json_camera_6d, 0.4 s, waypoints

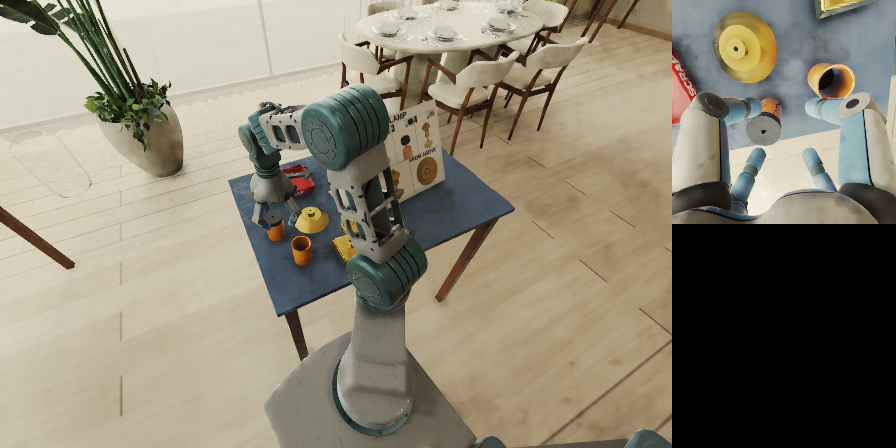R -167 -28 821, 0 64 77, -54 65 -54, 78, tips 0 -48 157, 48 0 157, 0 49 157, -49 0 157. Base. Camera 744, 0 -64 -77
{"arm": {"position": [-0.167, -0.028, 0.821], "rotation": [0.840, 0.420, -0.345, -0.543, 0.647, -0.535], "gripper": 0.078, "thumb": [0.000, -0.048, 0.157], "index": [0.048, 0.000, 0.157], "middle": [0.000, 0.049, 0.157], "ring": [-0.049, 0.000, 0.157]}, "base": [0.000, 0.000, 0.000]}

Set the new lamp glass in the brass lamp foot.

{"arm": {"position": [-0.105, 0.032, 0.799], "rotation": [0.839, 0.417, -0.349, -0.543, 0.645, -0.538], "gripper": 0.079, "thumb": [0.000, -0.048, 0.157], "index": [0.048, 0.000, 0.157], "middle": [0.000, 0.048, 0.157], "ring": [-0.049, 0.000, 0.157]}, "base": [0.000, 0.000, 0.000]}
